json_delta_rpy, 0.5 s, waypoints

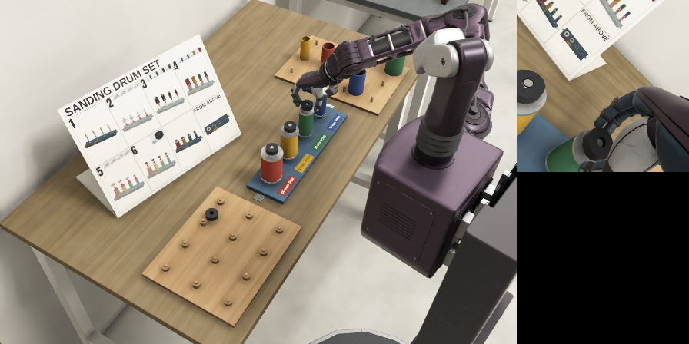R 488 -268 120, -1 -1 -100, 98 18 -1, 38, tips 13 14 104, 20 64 106, 5 65 105, -8 33 55, -18 33 49. Base. Camera -154 659 1107, 44 -50 -74, -75 -66 0

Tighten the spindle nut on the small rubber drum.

{"arm": {"position": {"x": 1.2, "y": -0.7, "z": 0.9}, "rotation": {"roll": 0.3, "pitch": -0.1, "yaw": 44.9}, "thumb": {"thumb_x": -0.4, "thumb_y": -0.8, "thumb_z": 0.4}, "middle": {"middle_x": 0.0, "middle_y": 0.8, "middle_z": -0.1}, "ring": {"ring_x": -0.1, "ring_y": 0.0, "ring_z": 0.0}, "little": {"little_x": 0.0, "little_y": 0.0, "little_z": 1.0}}, "base": {"forward": -0.1, "left": 0.0, "turn_left": 0.0}}
